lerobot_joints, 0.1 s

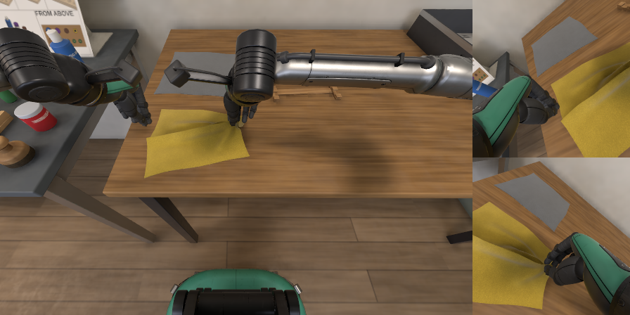R joints 101 31 -90 116 51 -83 88, 505 7 61, 0 7 -100, 100 1 0, 0, tips 15 42 123, 21 55 126, 4 55 125, -13 50 122, -27 52 110. L joints 120 74 -110 129 60 -61 65, 501 216 63, 0 -7 -100, -100 2 0, 0, tips 14 -44 124, 22 -50 125, 4 -50 125, -13 -51 122, -27 -53 109. Torso joints 161. Base. Head 0 43. Camera 181 0 387, 55 0 -83, 0 -100 0
{"right_j1.pos": 101.4, "right_j2.pos": 31.2, "right_j3.pos": -90.4, "right_j4.pos": 116.2, "right_j5.pos": 50.6, "right_j6.pos": -82.9, "right_j7.pos": 88.4, "right_grip.pos": 0, "right_thumb_x.pos": 15.5, "right_thumb_y.pos": 41.7, "right_thumb_z.pos": 123.0, "right_index_x.pos": 21.0, "right_index_y.pos": 55.0, "right_index_z.pos": 125.5, "right_middle_x.pos": 4.2, "right_middle_y.pos": 54.7, "right_middle_z.pos": 124.7, "right_ring_x.pos": -12.5, "right_ring_y.pos": 49.7, "right_ring_z.pos": 121.9, "right_little_x.pos": -27.1, "right_little_y.pos": 52.0, "right_little_z.pos": 109.6, "left_j1.pos": 120.4, "left_j2.pos": 73.8, "left_j3.pos": -110.1, "left_j4.pos": 129.1, "left_j5.pos": 60.2, "left_j6.pos": -61.1, "left_j7.pos": 64.5, "left_grip.pos": 0, "left_thumb_x.pos": 13.6, "left_thumb_y.pos": -44.5, "left_thumb_z.pos": 124.0, "left_index_x.pos": 21.7, "left_index_y.pos": -49.7, "left_index_z.pos": 125.4, "left_middle_x.pos": 4.0, "left_middle_y.pos": -50.1, "left_middle_z.pos": 125.4, "left_ring_x.pos": -12.6, "left_ring_y.pos": -51.1, "left_ring_z.pos": 121.9, "left_little_x.pos": -27.4, "left_little_y.pos": -52.5, "left_little_z.pos": 109.3, "t1.pos": 160.6, "forward.pos": 0.0, "left.pos": 0.0, "turn_left.pos": 0.0, "pan.pos": -0.1, "tilt.pos": 42.9}

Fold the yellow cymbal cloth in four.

{"right_j1.pos": 101.4, "right_j2.pos": 31.2, "right_j3.pos": -90.4, "right_j4.pos": 116.2, "right_j5.pos": 50.6, "right_j6.pos": -82.9, "right_j7.pos": 88.4, "right_grip.pos": 0, "right_thumb_x.pos": 16.9, "right_thumb_y.pos": 58.8, "right_thumb_z.pos": 115.9, "right_index_x.pos": 20.5, "right_index_y.pos": 43.5, "right_index_z.pos": 121.2, "right_middle_x.pos": 4.3, "right_middle_y.pos": 50.2, "right_middle_z.pos": 122.6, "right_ring_x.pos": -12.5, "right_ring_y.pos": 50.5, "right_ring_z.pos": 121.9, "right_little_x.pos": -27.0, "right_little_y.pos": 52.0, "right_little_z.pos": 109.6, "left_j1.pos": 120.4, "left_j2.pos": 73.8, "left_j3.pos": -110.1, "left_j4.pos": 129.1, "left_j5.pos": 60.2, "left_j6.pos": -61.1, "left_j7.pos": 64.5, "left_grip.pos": 0, "left_thumb_x.pos": 15.9, "left_thumb_y.pos": -53.2, "left_thumb_z.pos": 120.9, "left_index_x.pos": 20.7, "left_index_y.pos": -47.9, "left_index_z.pos": 124.4, "left_middle_x.pos": 3.7, "left_middle_y.pos": -48.4, "left_middle_z.pos": 124.1, "left_ring_x.pos": -12.6, "left_ring_y.pos": -51.2, "left_ring_z.pos": 121.9, "left_little_x.pos": -27.6, "left_little_y.pos": -52.7, "left_little_z.pos": 108.6, "t1.pos": 160.6, "forward.pos": 0.1, "left.pos": 0.2, "turn_left.pos": 0.0, "pan.pos": 0.0, "tilt.pos": 42.9}
